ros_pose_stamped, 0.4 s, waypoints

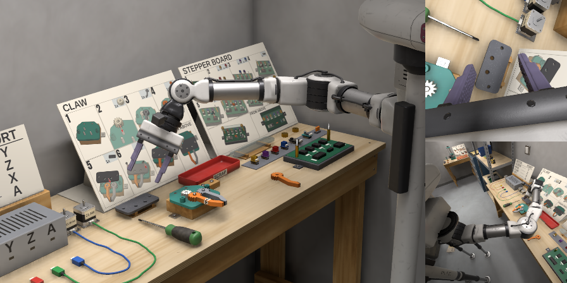R 730 454 107, -13 56 -82, 53 74 42, 64. Camera -815 1041 796, 84 -42 -35, -46 -89 -3
pose: {position: {x: 0.7302, y: 0.4536, z: 0.1070}, orientation: {x: -0.250, y: -0.921, z: -0.264, w: 0.140}}
gripper: {position: 0.0639}

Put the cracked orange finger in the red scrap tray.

pose: {position: {x: 0.7120, y: 0.4341, z: 0.1058}, orientation: {x: 0.084, y: -0.961, z: -0.263, w: -0.019}}
gripper: {position: 0.0203}
